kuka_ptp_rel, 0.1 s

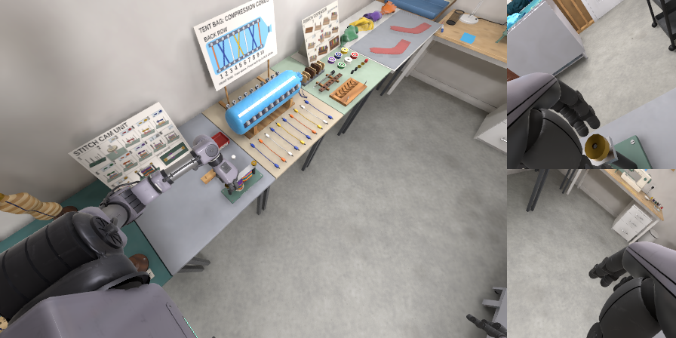R joints -8 59 125 41 -68 32, 455 -425 329, 0 0 -100, 100 0 0, 96, tips 15 -12 123, 26 105 124, 5 106 125, -16 106 122, -40 102 103. L joints -4 37 99 73 -86 -78, 362 366 130, -1 1 -100, -11 99 1, 41, tips 15 -19 124, 23 -75 125, 5 -75 125, -11 -40 66, -27 -38 59. Torso joints 802. Base. Head 45 62. Camera 205 45 916, 33 33 -88, 71 -71 0

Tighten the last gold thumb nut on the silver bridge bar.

L: PTP_REL {A1 -3.17, A2 0.68, A3 2.63, A4 -2.77, A5 6.38, A6 8.86}
L: GRIP(41.1)
